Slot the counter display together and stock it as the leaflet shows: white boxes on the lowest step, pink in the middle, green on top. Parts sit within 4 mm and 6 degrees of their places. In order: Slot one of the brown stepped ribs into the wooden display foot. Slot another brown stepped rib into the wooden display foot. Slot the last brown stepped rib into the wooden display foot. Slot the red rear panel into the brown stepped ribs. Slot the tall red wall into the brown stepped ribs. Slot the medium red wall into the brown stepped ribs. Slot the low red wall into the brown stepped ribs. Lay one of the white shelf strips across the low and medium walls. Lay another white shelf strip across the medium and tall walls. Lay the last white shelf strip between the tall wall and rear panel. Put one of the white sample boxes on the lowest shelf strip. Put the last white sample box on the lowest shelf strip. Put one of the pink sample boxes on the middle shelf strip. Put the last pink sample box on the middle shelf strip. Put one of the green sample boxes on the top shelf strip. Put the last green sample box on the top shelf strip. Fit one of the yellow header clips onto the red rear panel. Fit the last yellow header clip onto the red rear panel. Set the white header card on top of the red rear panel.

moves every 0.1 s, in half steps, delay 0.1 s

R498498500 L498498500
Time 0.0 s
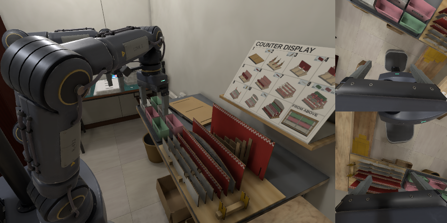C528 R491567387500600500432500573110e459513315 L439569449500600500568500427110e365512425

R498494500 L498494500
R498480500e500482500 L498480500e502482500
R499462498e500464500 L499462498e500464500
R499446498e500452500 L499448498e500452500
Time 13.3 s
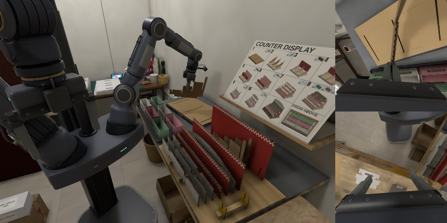C528 R452551322500600500566500575110e377498346 L533601525485598515510517402003e491505471

L484512585507464489500
L485516587507464487500
L486526583507464489500
L484538576509468490500
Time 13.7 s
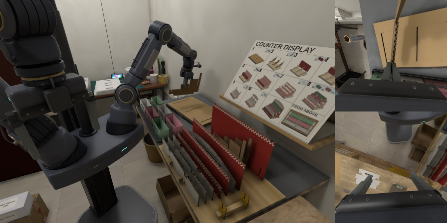C528 R452551322500600500566500575110e377498346 L531604542488598516536519409003e497511476

L485554562508474492500
L488564542505482495500
L493562521
L497546505502496499500
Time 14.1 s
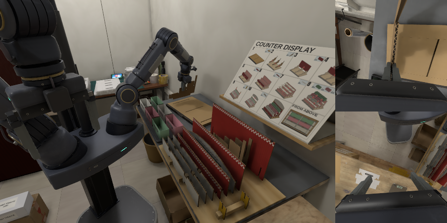C528 R452551322500600500566500575110e377498346 L529617552489598518549521415003e504519482

L496524499
L496508499
hold
L498498500
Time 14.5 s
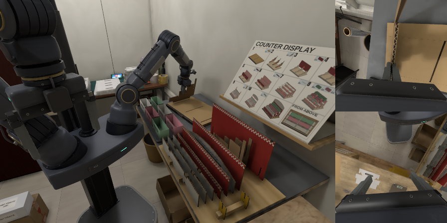C528 R452551322500600500566500575110e377498346 L529620552489598519550521416003e505521482

hold
hold
hold
L499496498
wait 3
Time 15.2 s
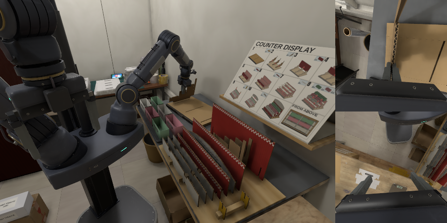C528 R452551322500600500566500575110e377498346 L529620552489598519550521416003e505520482

L496504501
L494512501
L492514500498498500500
L494510499
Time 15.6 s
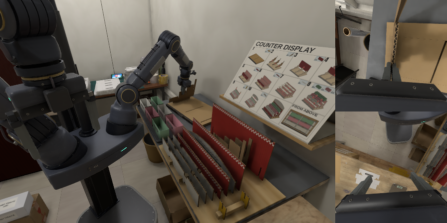C528 R452551322500600500566500575110e377498346 L528622552489598518550521416003e506521483

L499504498
L499504496
L501504494500500500500
L502502490
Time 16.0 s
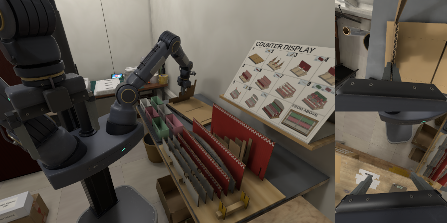C528 R452551322500600500566500575110e377498346 L528622552489598519550522416003e506521482

L503502488
L505502487
hold
L505502489493500496500
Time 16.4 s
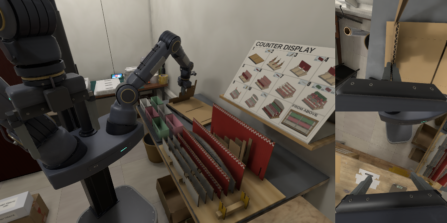C528 R452551322500600500566500575110e377498346 L529623550488598519550522416003e506521481

L499500498491500494500
L495500505483500492500
L492504508480500489500
L489506510478500489500
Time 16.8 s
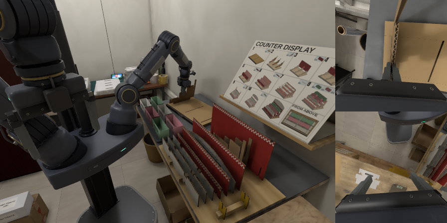C528 R452551322500600500566500575110e377498346 L528623551494599510551512415003e504522486

L491506510484500490500
L492508508488500491500
L495510505
L496510501497500497500
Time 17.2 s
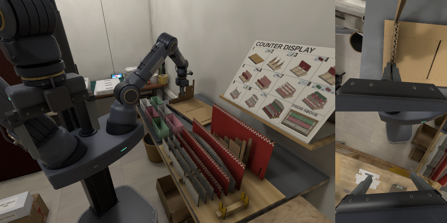C528 R452551322500600500566500575110e377498346 L527625553499600500552501414003e503524492

L496508499
hold
hold
L498498500
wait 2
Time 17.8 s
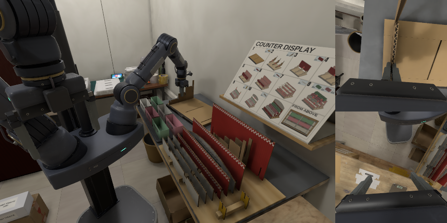C528 R452551322500600500566500575110e377498346 L527626553500600500552500414003e503525492

hold
L498498500500500500514
L498498500500500500512
hold
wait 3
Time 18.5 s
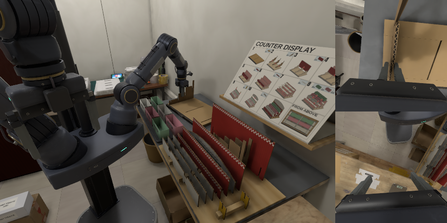C528 R452551322500600500566500575110e377498346 L527626553500600500552500414015e503525492

hold
hold
hold
hold
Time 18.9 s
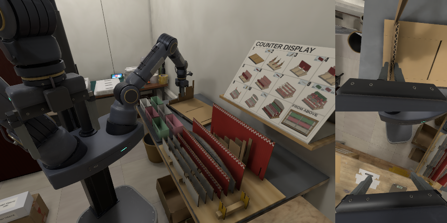C528 R452551322500600500566500575110e377498346 L527626553500600500552500414015e503525492

L496498501
hold
hold
L496498499
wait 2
L496482499
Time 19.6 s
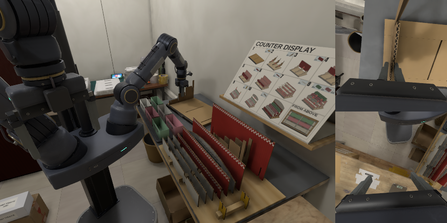C528 R452551322500600500566500575110e377498346 L527626553500600500552500414015e503525492

L497460497
L498452491500502500500
L503460480500506500500
L509464453500516502500
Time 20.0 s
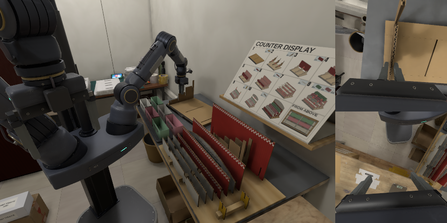C528 R452551322500600500566500575110e377498346 L527619552500600500551500414015e500520489

L516464424499524504500
L522466398499530506500
L520468392499532506500
L523468388497536505500
